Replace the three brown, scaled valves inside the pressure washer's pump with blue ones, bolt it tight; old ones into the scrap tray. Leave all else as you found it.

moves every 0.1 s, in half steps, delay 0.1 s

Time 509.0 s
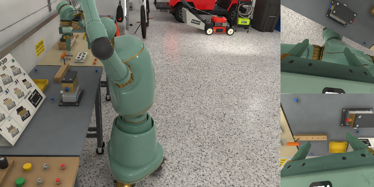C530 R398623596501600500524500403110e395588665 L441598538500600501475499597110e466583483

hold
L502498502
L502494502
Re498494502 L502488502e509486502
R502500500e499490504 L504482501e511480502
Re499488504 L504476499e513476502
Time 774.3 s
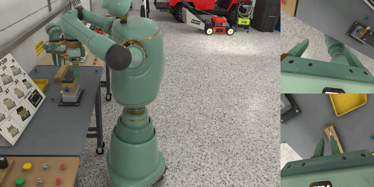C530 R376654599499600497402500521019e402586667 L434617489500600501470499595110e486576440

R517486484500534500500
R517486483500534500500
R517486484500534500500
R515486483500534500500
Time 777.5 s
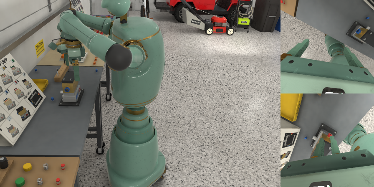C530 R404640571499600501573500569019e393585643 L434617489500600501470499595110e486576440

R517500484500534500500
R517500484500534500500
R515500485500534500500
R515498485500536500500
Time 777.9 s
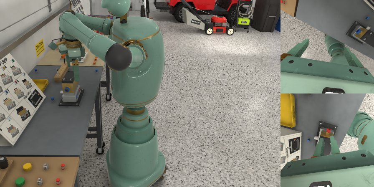C530 R408640567499600501588500547019e392587638 L434617489500600501470499595110e486576440

R517498484500536500500
R518500486500534500500
R518500486498534498500
R516506487498530498500
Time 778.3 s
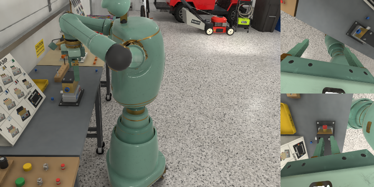C530 R411640564499600501598500522019e392588634 L434617489500600501470499595110e486576440

R512512490500522500500
R507514495500512500500
R504514499500504500500
R500510502
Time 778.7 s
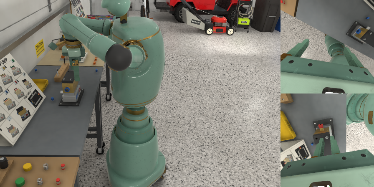C530 R413643562500600501600500508019e391591631 L434617489500600501470499595110e486576440

hold
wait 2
R502500500
R500506500
R500508500
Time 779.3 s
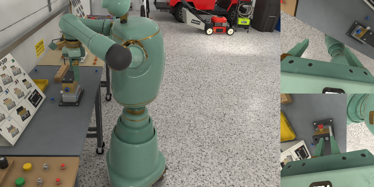C530 R413644562500600501600500508019e391592631 L434617489500600501470499595110e486576440

R500508502
R500506502
R500504500
R500504500
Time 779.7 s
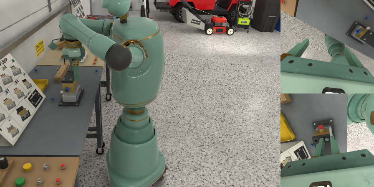C530 R413646562500600501600500508019e391593631 L434617489500600501470499595110e486576440

R500504500
hold
hold
hold
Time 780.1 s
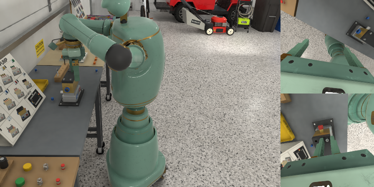C530 R413647562500600501600500508019e391594631 L434617489500600501470499595110e486576440

R500500502500500500488
hold
hold
R500498500
R500498502500488500500
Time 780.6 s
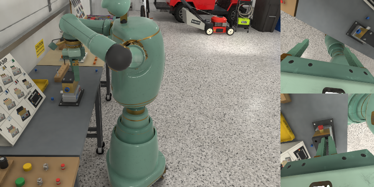C530 R413647562500600501600500508009e391594631 L434617489500600501470499595110e486576440

R500498502500468500497
R500498502500442500505
R500498502500416500500
R500498502500400500500
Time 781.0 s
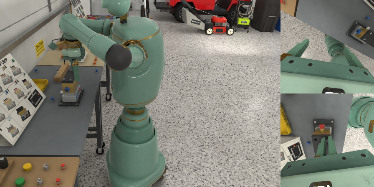C530 R413647562500600501595500532008e391592632 L434617489500600501470499595110e486576440

R500498502500396502500
R500498502500396502500
R500498502500394500500
R500498502500396500500
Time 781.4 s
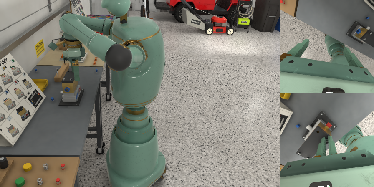C530 R413647562499600500545500589009e392587632 L434617489500600501470499595110e486576440

R500498502500396502500
R500498502500396502500
R500500502500396500500
R500498502500396500500
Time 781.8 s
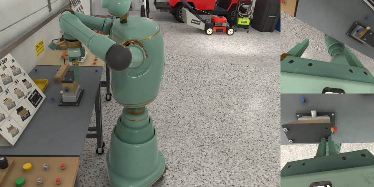C530 R413647562499600500468500595009e393583631 L434617489500600501470499595110e486576440

R500498502500396500500
R500498502500396500500
R500498502500396502500
R500498502500394502500
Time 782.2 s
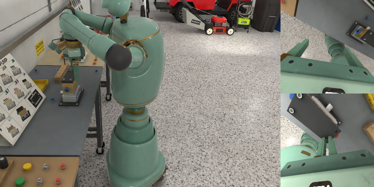C530 R413647562500600499410500543008e394579631 L434617489500600501470499595110e486576440

R500498502500394500500
R502500502500396500500
R502500502500396500500
R502500502502396500500
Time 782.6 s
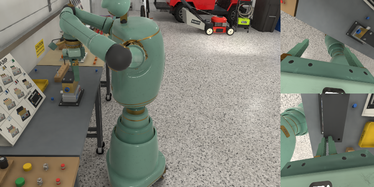C530 R413647562500600499406500465008e395576631 L434617489500600501470499595110e486576440

R502500500502396500500
R502500502500396500500
R502500502500396500500
R502500502500396500500
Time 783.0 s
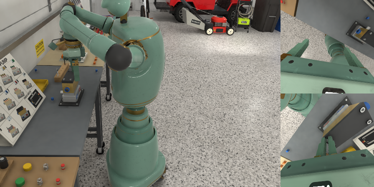C530 R413647562501600499459500409008e395574630 L434617489500600501470499595110e486576440

R502500502500396500500
R502500502500396500500
R502500502502396500500
R502500502502406500500
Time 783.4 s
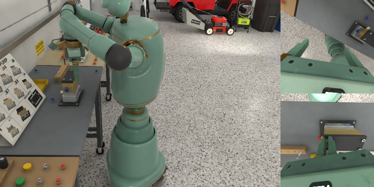C530 R413647562501600500537499407008e396572630 L434617489500600501470499595110e486576440

R502500502500428500500
R500500502500456500514
R500500502500480500509
hold
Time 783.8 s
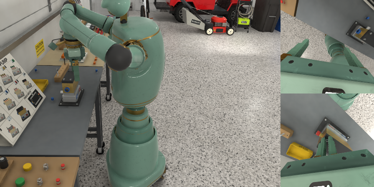C530 R413647562501600500580500440013e397571630 L434617489500600501470499595110e486576440

hold
R502498500500514500500
R502498500500534500500
R502498500500560500500
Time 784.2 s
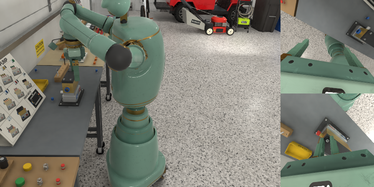C530 R413647563501600500579500439017e397571630 L434617489500600501470499595110e486576440

R500498500500586500500
R500500500500600500500
R500500502500604500500
R500500502500604500500
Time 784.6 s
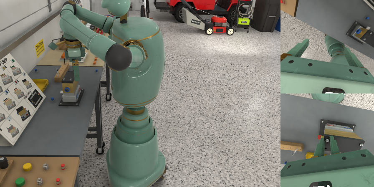C530 R413647562501600500531500405017e396572630 L434617489500600501470499595110e486576440

R500500500500604500500
R500498500500604500500
R500498500500604500500e498504502
R502500502500604500500e498504502
